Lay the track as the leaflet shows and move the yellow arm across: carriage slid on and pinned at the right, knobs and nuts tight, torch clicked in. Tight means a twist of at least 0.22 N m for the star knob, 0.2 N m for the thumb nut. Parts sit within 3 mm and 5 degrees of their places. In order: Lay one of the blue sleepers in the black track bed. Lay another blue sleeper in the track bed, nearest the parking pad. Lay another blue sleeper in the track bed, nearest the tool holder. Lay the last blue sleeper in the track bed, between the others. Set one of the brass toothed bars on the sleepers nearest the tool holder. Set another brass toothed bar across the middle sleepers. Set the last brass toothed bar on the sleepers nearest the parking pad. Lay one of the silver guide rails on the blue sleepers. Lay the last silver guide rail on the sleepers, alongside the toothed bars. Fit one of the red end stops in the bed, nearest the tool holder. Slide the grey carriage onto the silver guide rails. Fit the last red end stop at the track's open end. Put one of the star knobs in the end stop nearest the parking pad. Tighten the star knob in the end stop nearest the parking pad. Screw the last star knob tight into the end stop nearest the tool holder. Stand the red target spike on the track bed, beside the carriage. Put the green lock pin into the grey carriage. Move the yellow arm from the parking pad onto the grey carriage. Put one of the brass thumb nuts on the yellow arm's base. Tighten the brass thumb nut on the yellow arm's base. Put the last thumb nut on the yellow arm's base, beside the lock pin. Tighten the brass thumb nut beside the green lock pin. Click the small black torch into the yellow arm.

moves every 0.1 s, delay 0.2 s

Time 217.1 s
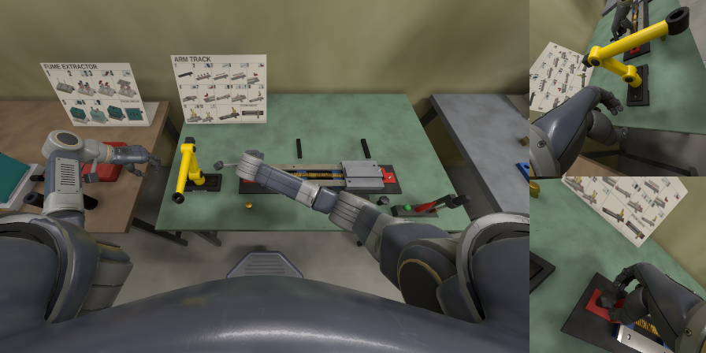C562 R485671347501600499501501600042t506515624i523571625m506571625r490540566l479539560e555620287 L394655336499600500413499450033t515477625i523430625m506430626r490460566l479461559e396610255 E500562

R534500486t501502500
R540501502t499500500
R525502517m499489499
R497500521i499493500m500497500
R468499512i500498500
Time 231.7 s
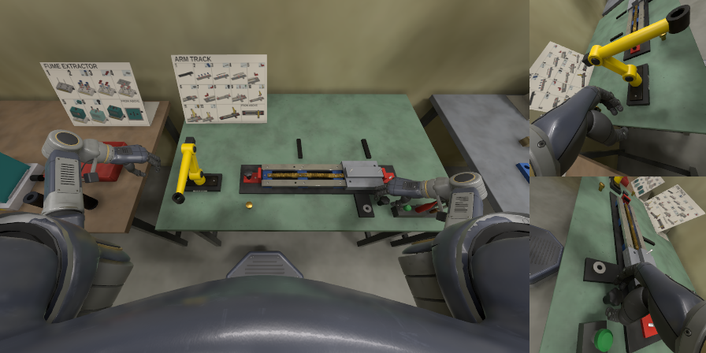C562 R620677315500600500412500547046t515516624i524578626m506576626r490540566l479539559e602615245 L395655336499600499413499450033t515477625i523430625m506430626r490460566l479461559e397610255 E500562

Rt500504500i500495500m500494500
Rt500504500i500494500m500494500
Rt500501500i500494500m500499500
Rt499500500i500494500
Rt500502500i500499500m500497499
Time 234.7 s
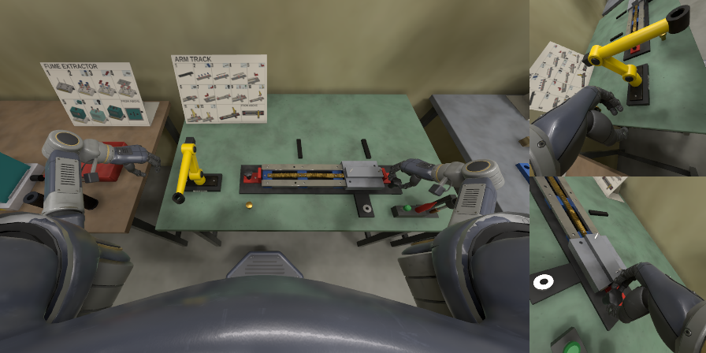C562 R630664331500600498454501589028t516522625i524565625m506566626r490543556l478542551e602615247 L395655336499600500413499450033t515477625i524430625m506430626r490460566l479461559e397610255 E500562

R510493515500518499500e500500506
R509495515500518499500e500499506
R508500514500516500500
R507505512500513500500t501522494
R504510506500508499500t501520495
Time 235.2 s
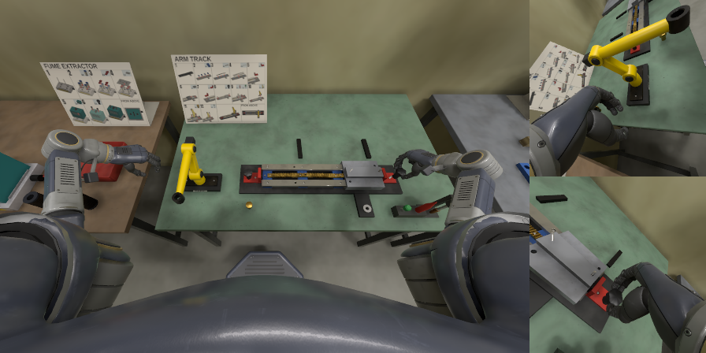C562 R635661340500600498487502599028t516522625i524565625m506566626r490543556l478542551e603614250 L395654336499600500413499450033t515477625i524430625m506430626r490460566l479461559e397610255 E500562

R501513501
R499509498
R500502499501500500500
hold
hold
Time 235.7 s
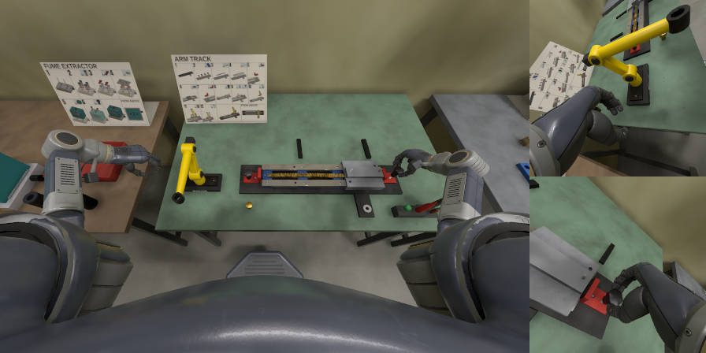C562 R637666343500600497500503600028t516522625i524565625m506566626r490543556l478542551e602615252 L395655336499600499413499450033t515477625i524430625m506430626r490460566l479461559e396610255 E500562

hold
R500501499
R500503499
R500503499
R500503499
R500503499
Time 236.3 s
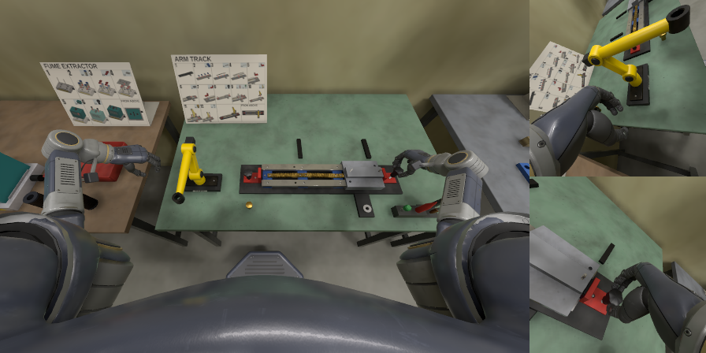C562 R637667344500600498500502600028t516522625i524565625m506566626r490543556l478542551e601615252 L395655336499600499413499450033t515477625i524430625m506430626r490460566l479461559e397610255 E500562

R500504499
R500506499
R500507499
R499505499
hold
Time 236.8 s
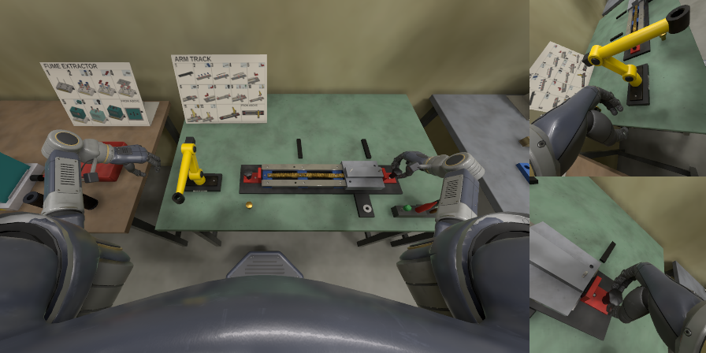C562 R637670344500600498500502600028t516522625i524565625m506566626r490543556l478542551e601615252 L395655336499600500413499450033t515477625i523430625m506430626r490460566l479461559e397610255 E500562

R501501499t500524494m499489496
Rt500521495
Rt500524494
Rt501526492i498489497m500488495
Rt501529491i498488497m500487495
hold
Rt500522494i499491497m499490496
Rt500507499i500497499m500496499
Rt500499500i500501500m500501500
Rt500498500i500502500m500502500
Rt500497500i500504500m500504500
Rt500497500i500504500m500504500
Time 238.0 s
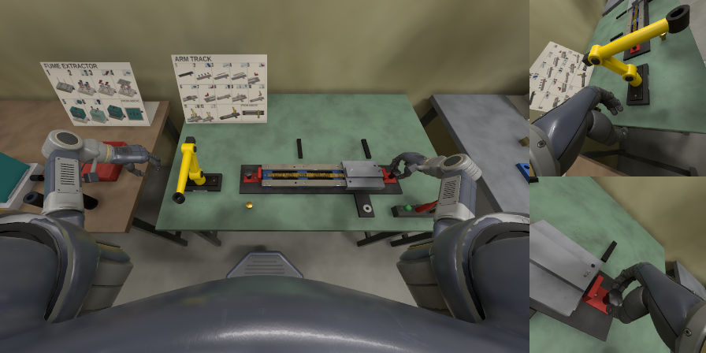C562 R637671344500600498500502600029t516521625i524565625m506565626r490543556l478542551e601616253 L395655336500600500413499450033t515477625i523430625m506430626r490460566l479461559e397610256 E500562

hold
Rt499500500i500503500m500504500r500499502l500499501
Rt499503500r500497503l500498504
Rm500502500r500498506l500499503
Rr500499504l501499505
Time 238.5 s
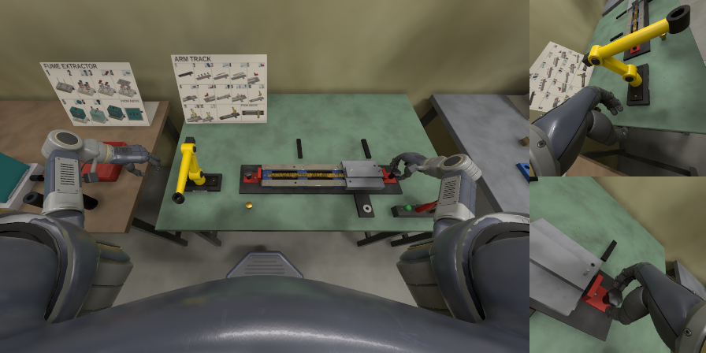C562 R637671344500600498500502600038t516517625i524570625m506570626r490543556l478542551e600616252 L395655336499600499413499450033t515477625i523430625m506430626r490460566l479461559e396610255 E500562

Rl501499504
Rt499502500r500500502l501499504
R498499500t499502499r500500502l500500502
R489498505501501499500r500500502l500500501
R480498507502501499500t500503499r500500502
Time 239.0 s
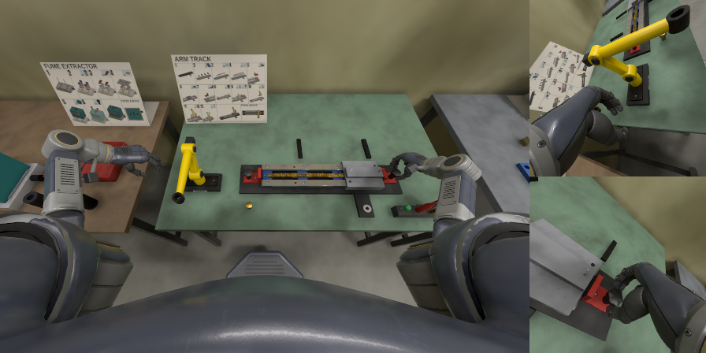C562 R637671344500600498500502600038t516520625i524572625m506573626r490540562l479539557e601616253 L395655336499600500413499450033t515477625i524430625m506430626r490460566l479461559e397610255 E500562

R484498493
R498499477t501505500
R521499479t501500500r500500501
R538500493m500498499l500500501e521484508
R533501511m499490498
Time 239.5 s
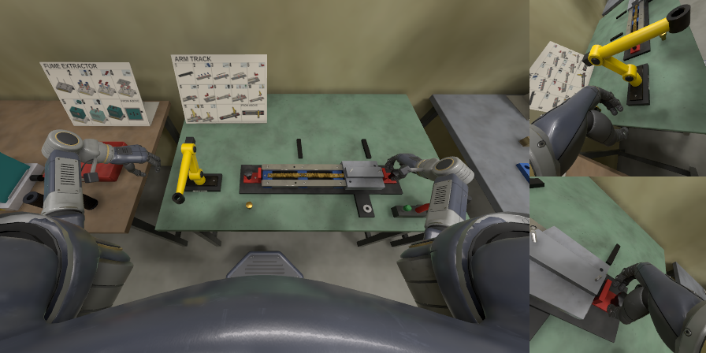C562 R632671341501600500501500600036t515522624i524572625m506574626r490540565l479539559e596620248 L395655336500600499413499450033t515477625i523430625m506430626r490460566l479461559e397610255 E500562

R513501522t500499500i498493499m499492498
R482500518m500498500
R463499504m500501500
R468498486i500501500
R487498475t508508500i500501500
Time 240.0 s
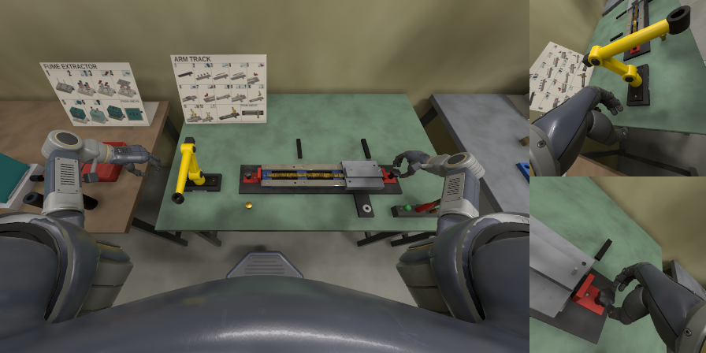C562 R639671346501600499501501600038t511518624i524572625m506571625r490540565l478539560e601614254 L394654336499600499413499450033t515477625i523430625m506430626r490460566l479461559e396610255 E500562

R518499480t502504500r500500501e505497491
R537501494t500501500
R534502510m498491499
R514502522i498494500m499491499
R482500518m500498500
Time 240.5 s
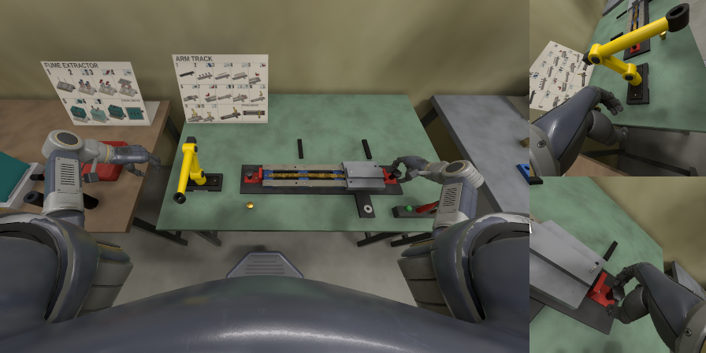C562 R639670340500600500500500600041t516522624i525578626m507578626r490540566l478539560e601617249 L395655336500600499413500450033t515477625i523430625m506430626r490460566l479461559e398610255 E500562

R462498504m500501500
R467498486
R487498475t508508500e488511478
R519499480i500501500
R538501494t501501500
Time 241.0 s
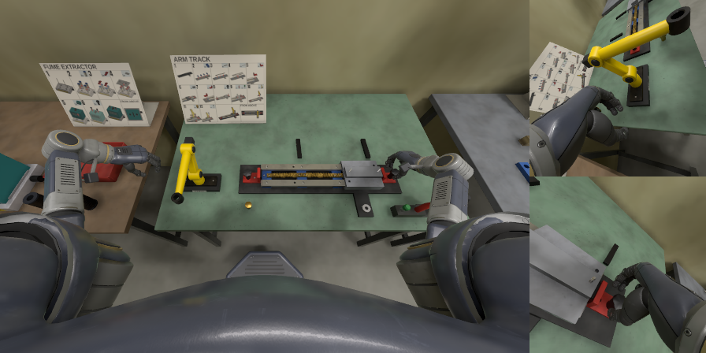C562 R632671344500600500501500600038t513518624i524572626m506572625r490540566l478539560e597618250 L394654336499600500413499450033t515477625i523430625m506430626r490460566l479461559e396610255 E500562

R534502510t499500500m499491498
R513502521i499494499m500492498
R482500518m500498500
R462498504i500499500m500501501
R467498486t505503500e483515479
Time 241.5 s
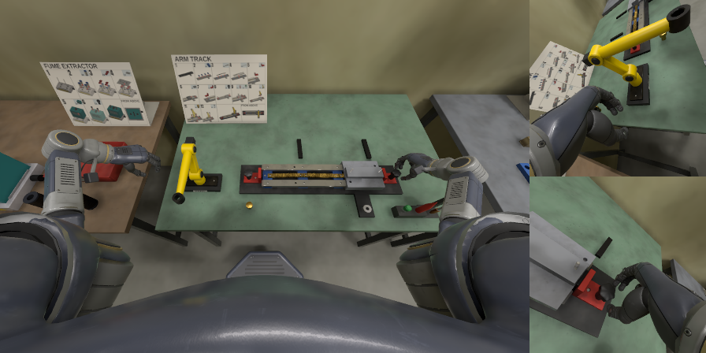C562 R642671343500600499501501600036t515522624i524574626m506572625r490540566l478539560e603614254 L395655336500600499413499450033t515477625i523430625m506430626r490460566l479461559e397610255 E500562

R487498475t509508500m500501500
R519499480t503503500
R538501494t500501500
R534501511t499500500m498491498
R513501521i498494499m499492498
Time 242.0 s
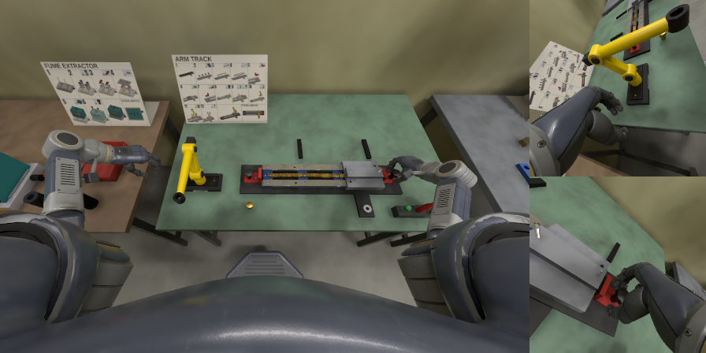C562 R633671340501600500501500600039t516521624i524572625m507578626r490540566l478539560e598618248 L395655336500600499413499450033t515477625i524430625m506430626r490460566l479461559e397610255 E500562

R482500517m500498500
R463499504m500500501e487513490
R467499486m500501501e484515479
R486499475t509508500m500501500
R518499480t503503500i500501500
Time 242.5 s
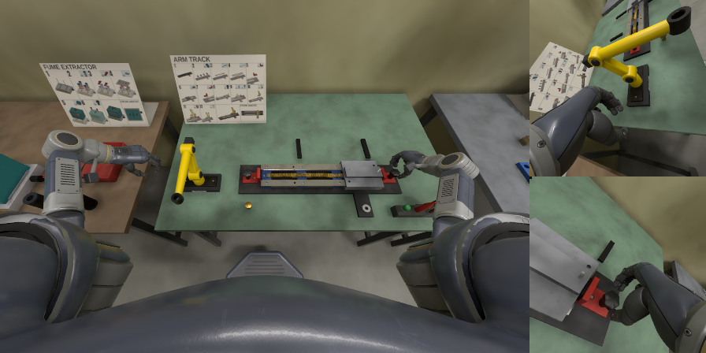C562 R635671346501600499501501600042t508515624i523572625m506571625r490540566l478539560e599616252 L394654336499600500413499450033t515477625i523430625m506430626r490460566l479461559e396610255 E500562

R538501494t501501500
R534501511t499499500m499491498
R514501521i499494500m499491498
R482500517m500498500
R462498504i500499500m500501500
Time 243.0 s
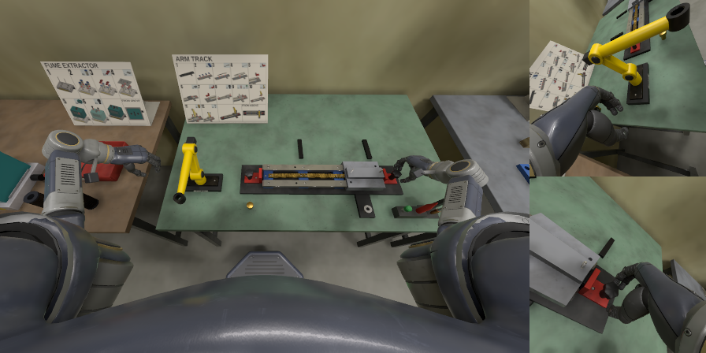C562 R642671342500600500501500600037t516522624i524575625m506573625r490540566l478539560e603615251 L395655336500600499413499450033t515477625i524430625m506430626r490460566l479461559e397610255 E500562

R467498486t504503500m500502501e484515479
R488498476t508508500
R519500480t502504500
R537501494t501501500
R533502510t499500500m499491498
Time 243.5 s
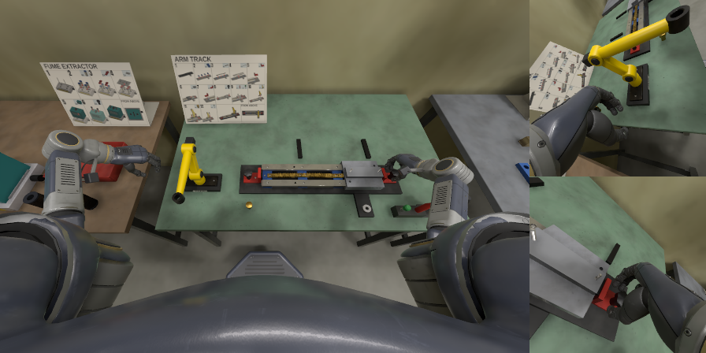C562 R632671341501600500501500600038t515521624i524572625m506575626r490540566l478539560e597619247 L395655336500600499413499450033t515477625i523430625m506430626r490460566l479461559e397610255 E500562

R514502521m500492498
R483500518i499496500m500498500
R463498504i500499500m500501500
R467498486t505503500e484516479
R486498475t509508500m500501500e489511477
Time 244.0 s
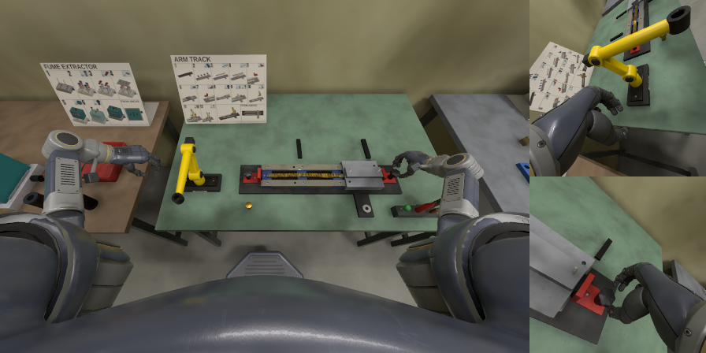C562 R641672346500600499501501600036t514521624i524573625m506571625r490540566l478539560e601614254 L394655336499600500413499450033t515477625i523430625m506430626r490460566l479461559e396610255 E500562

R518499480t503503500
R537501494
R534502510t499500500m499491499
R514502521m499492498
R483500518m500498500
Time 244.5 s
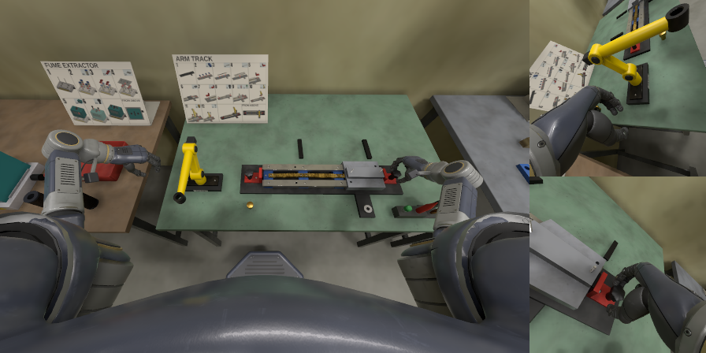C562 R639671340500600500500500600041t516522624i525577626m507578626r490540566l478539560e602616249 L395655336500600499413500450033t515477625i523430625m506430626r490460566l479461559e398610255 E500562

R463498504m500501500
R467498486t505503500
R486498475t509508500e488511478
R518499480t503503500e505497491
R537501494e519485509
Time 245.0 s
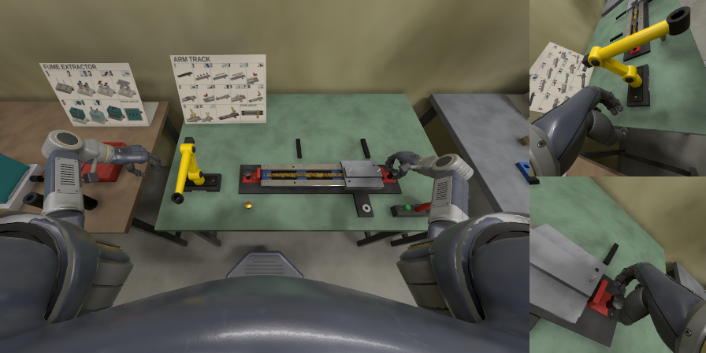C562 R632671344500600500501500600038t513519625i524572625m506572625r490540566l478539560e597618250 L394654336499600500413499450033t515477625i523430625m506430626r490460566l479461559e396610255 E500562

R534502511t499499500m498491498
R514502521m499491498
R482500518m500498500
R463498504
R467498486t505503500m500502501
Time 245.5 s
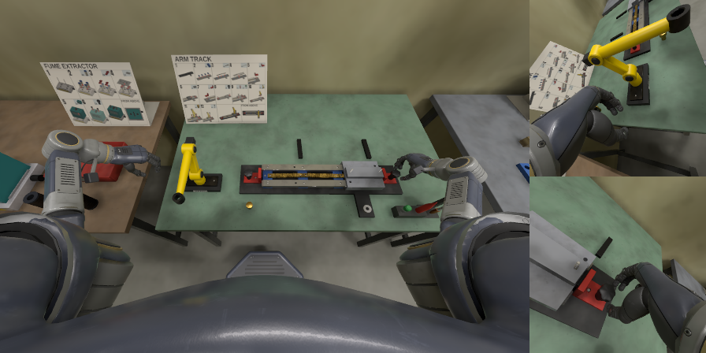C562 R642672345500600499501501600036t515521624i524573625m506572625r490540566l478539560e603613254 L394655336499600500413499450033t515477625i524430625m506430626r490460566l479461559e396610255 E500562

R487498475t509509500
R518499480t503504500m500501500
R538501494t500501500e520484508
R534501511m499491498
R517501521m499492498
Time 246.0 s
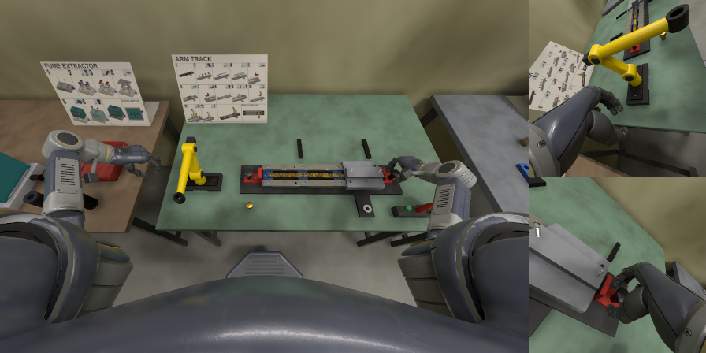C562 R635671340500600500500500600039t516522624i524572625m507580627r490540566l478539560e599618247 L395655336500600499413500450033t515477625i523430625m506430626r490460566l479461559e398610255 E500562

R503500517m500498500
R500498506m500501500
hold
Rm500501500
hold
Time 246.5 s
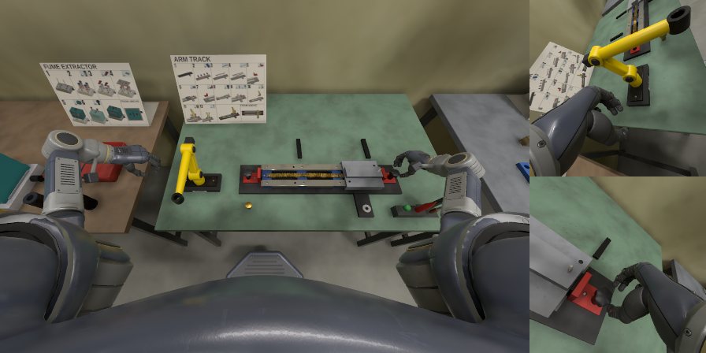C562 R642672346500600499501501600035t515522624i524572625m506571625r490540566l478539560e604612256 L394655336499600499413499450033t515477625i524430625m506430626r490460566l479461559e396610255 E500562

R500500499
R500501499
hold
hold
hold
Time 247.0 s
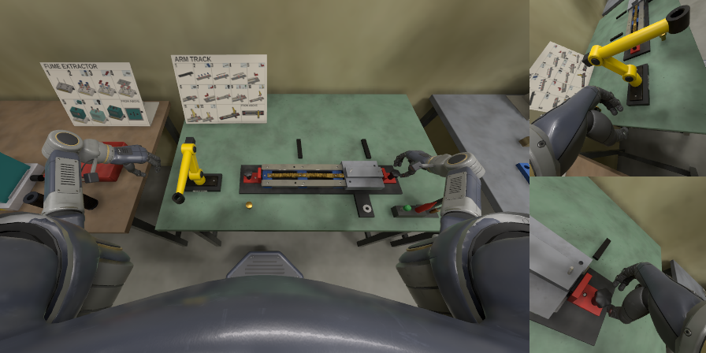C562 R643672347500600500501500600036t515521624i524572625m506572625r490540566l478539560e604612256 L395655336499600499413499450033t515477625i524430625m506430626r490460566l479461559e396610255 E500562

R479499499
R461500497
R467500485t506502500
R487499476t510508500
R518499481e505497491
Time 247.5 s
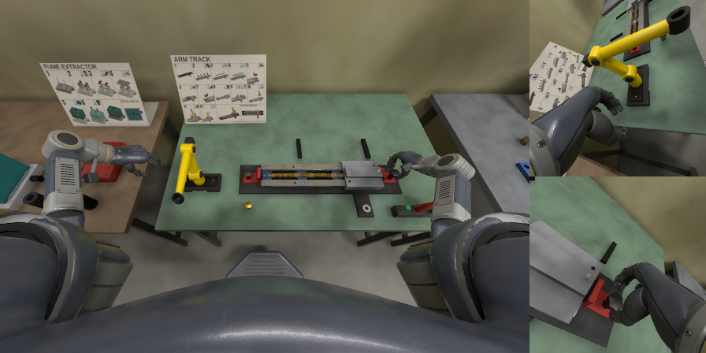C562 R633672345500600500501500600041t510516625i524572625m506572625r490540566l478539560e600616252 L394654336499600500413499450033t515477625i524430625m506430626r490460566l479461559e396610255 E500562

R536501494t501501500e521484508
R533501510t499500500m499492499
R513501521m499493499
R482500518m500499500
R463499504
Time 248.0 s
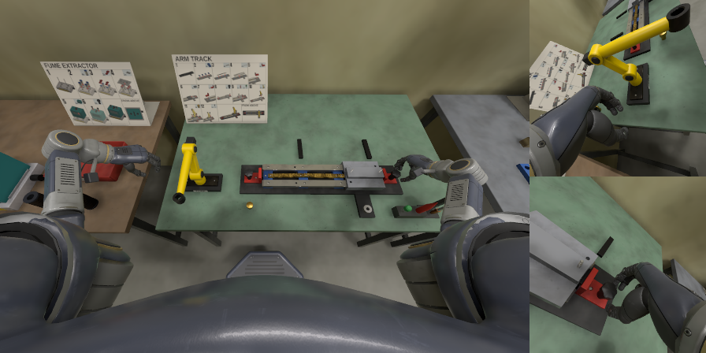C562 R642672342500600500501500600037t516522624i524575626m506573625r490540566l478539560e604614251 L395655336500600499413499450033t515477625i523430625m506430626r490460566l479461559e397610255 E500562

R467498486
R486498475t509508500
R518499480
R538501494t501501500
R534501511t499500500m498491498e522480521
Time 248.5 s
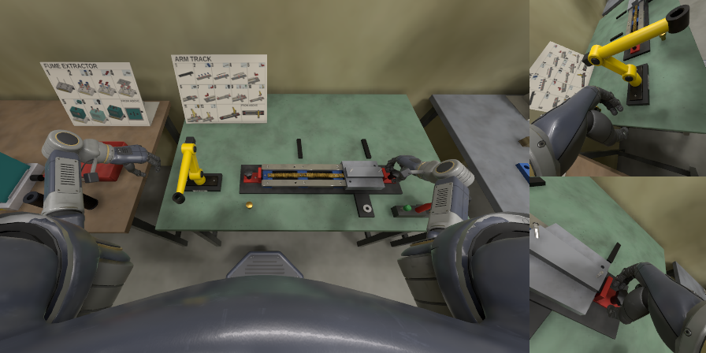C562 R632671341501600500501500600038t515521624i524572625m507575626r490540566l478539560e597619247 L395655336500600499413499450033t515477625i523430625m506430626r490460566l479461559e397610255 E500562

R515501521m499492498e515484523
R483500517m500498499e499500509
R463499504m500501500e486514491
R467498486t505503500e483517480
R485498476t511507501
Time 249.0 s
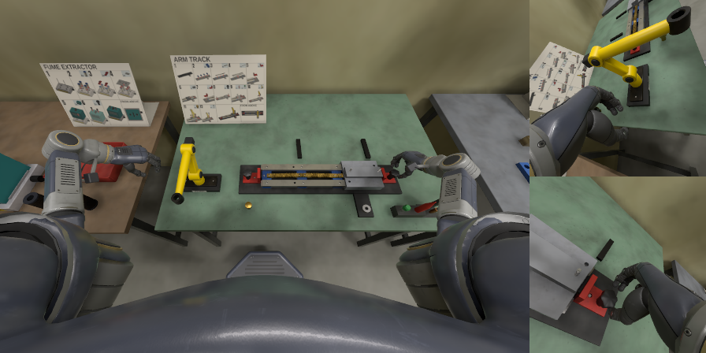C562 R637672346501600499501501600039t507517624i524572625m506571625r490540566l478539560e602613254 L394654336499600500413499450033t515477625i523430625m506430626r490460566l479461559e395610255 E500562

R518499480t504503500
R538501494t500501500
R535501510t499500500m498492499
R519500520500500500500m499491499
R495500510500493500500m500498500
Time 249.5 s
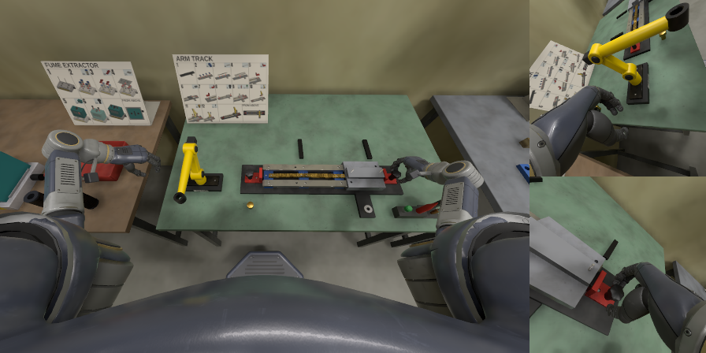C562 R641672341500600500500500600039t516522624i526577626m507575625r490540566l478539560e602616249 L395655336500600499413500450033t515477625i523430625m506430626r490460566l479461559e398610255 E500562

R482499493500487499500
R484498490501490500500m500502500
R493498496m500501500
hold
hold
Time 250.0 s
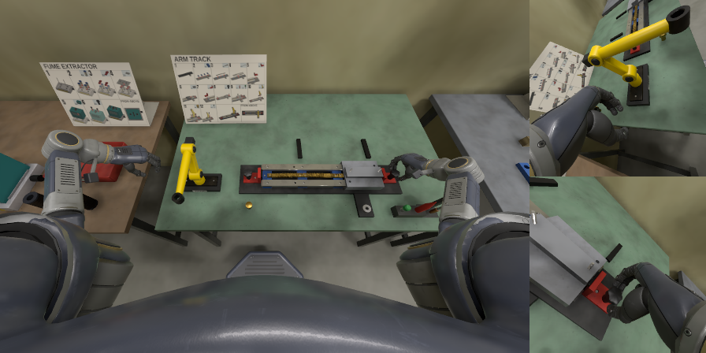C562 R637672343500600500487500599035t515521625i524572625m506572625r490540566l478539560e603614253 L395655336499600500413499450033t515477625i523430625m506430626r490460566l479461559e397610255 E500562

R501500499
hold
Rt500506500i500495500m500495500
hold
Rt500506500i500495500m500495500
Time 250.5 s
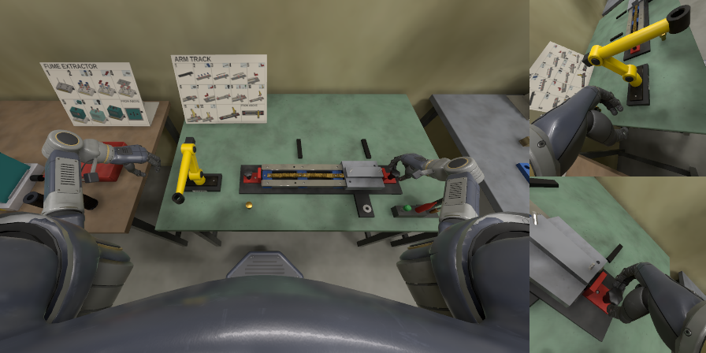C562 R637672343500600500487500599035t515522625i524572625m506572625r490540566l478539560e602614252 L395655336499600499413499450033t515477625i523430625m506430626r490460566l479461559e396610255 E500562

Rt501507498i499497499m500498499
Rt502519495i499492498m500493497r500500497l501500498
Rt503530490i498487496m500487495
R500499499500505500500t503532488i498485495m499486494l501500497
R500499499500515500500t502529490i498486496m499486495r500500497l501500497
R500499500500522500500t502522493i499489497m499489496e491508490
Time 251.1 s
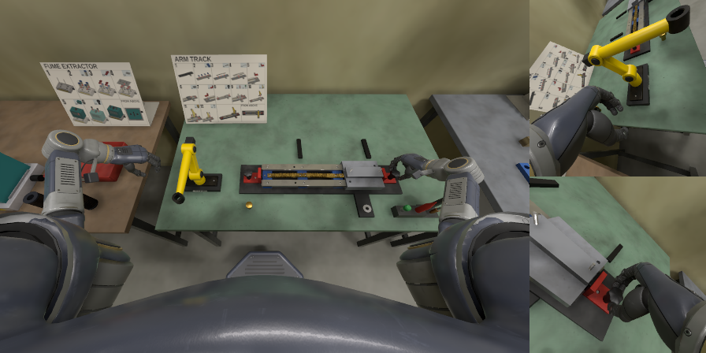C562 R637672343500600500487500599028t515525624i524569625m506569625r490540564l479539558e603614252 L395655336499600500413499450033t515477625i524430625m506430626r490460566l479461559e397610255 E500562

R501499500500524499500t505525492i498488497m500487496r500500497l500500498
R501499500500524499500t508529490i498488497m500486495r500500497l500500498
R501499499500525500500t510531488i497487496m500484494l500500498
R502499499500525500500t512531489i497487496r500500497l500501498
R502499499500525500500t514531489r499501498l500501498
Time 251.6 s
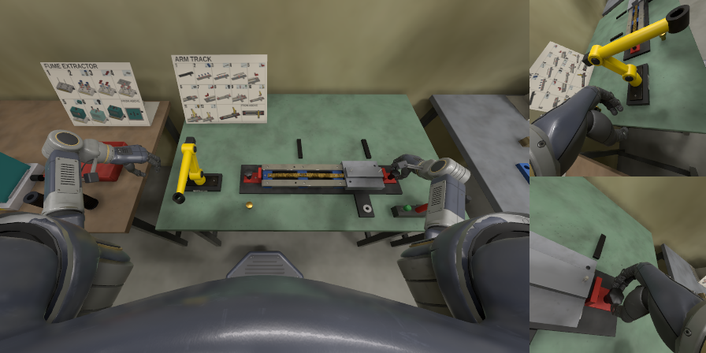C562 R637672343500600500528500596026t509526624i525566625m506569625r491540560l479539554e597619248 L395655336500600500413499450033t515477625i523430625m506430626r490460566l479461559e397610255 E500562

R502498499500520500500
R502498499500510499500t516531488r499501499l500501499
hold
Rt519532488r500501499l500501499
hold
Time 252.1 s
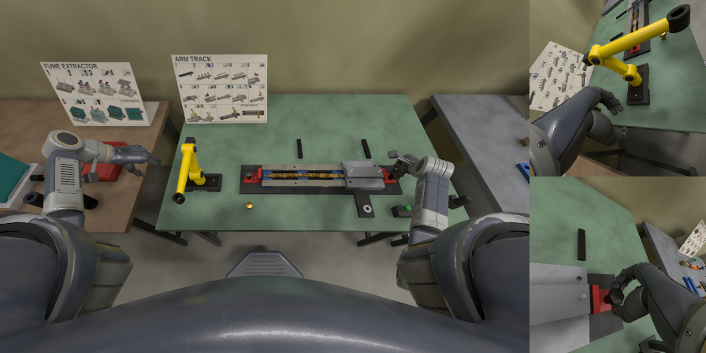C562 R637672343500600500556500583026t507527624i525565625m507569625r490541557l479540552e591622249 L395655336500600499413499450033t515477625i524430625m506430626r490460566l479461559e397610255 E500562

Rt510517496i498494498m499491497
Rt499500500i500499500m500499500r500499500l500500501
Rt500499500i500501500m500501500
R502499498t500498500i500503500m500503500
Rt500497500i500504500m500504500
Rt502492500i499508500m500508500r500500502l500499501
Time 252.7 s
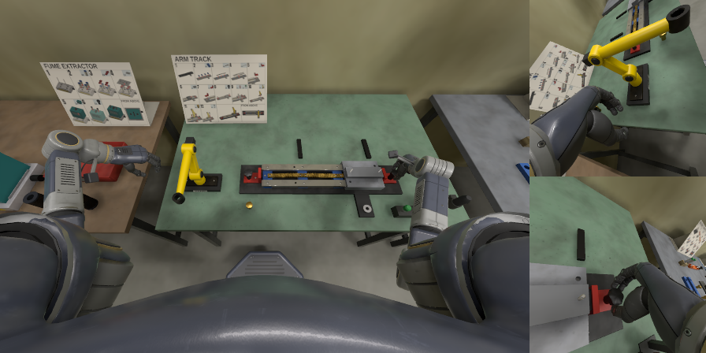C562 R637672343500600500556500583029t506524624i526567625m507570625r490541557l478541552e591622249 L395655336500600499413499450033t515477625i523430625m506430626r490460566l479461559e397610255 E500562

Rt505486500i499515500m500513500r500500504l500500503
Rt506489500i499511500m499509500r500499504l501498505
Rt505494500m499504500r500500506l500500503
Rt503499500i499501500
Rt502500500l500500502
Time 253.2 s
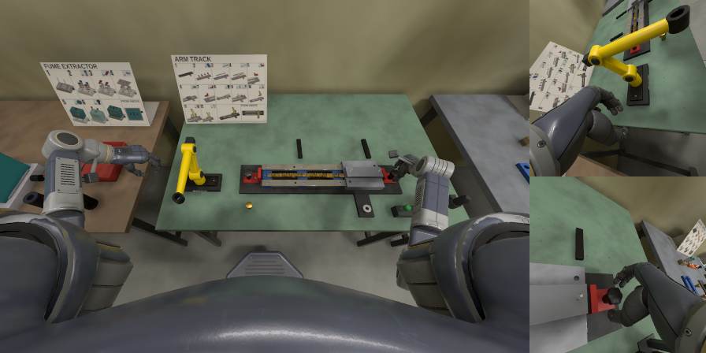C562 R637672343501600500557500582054t511512624i525581625m507582625r490540560l478541555e591622249 L395655336500600500413499450033t515477625i523430625m506430626r490460566l479461559e397610255 E500562

Rr500500502
R499493499
R499482498500498500500l501500501
R501476493500494500500t501500500r500500501e508496493
R504479485500488500500
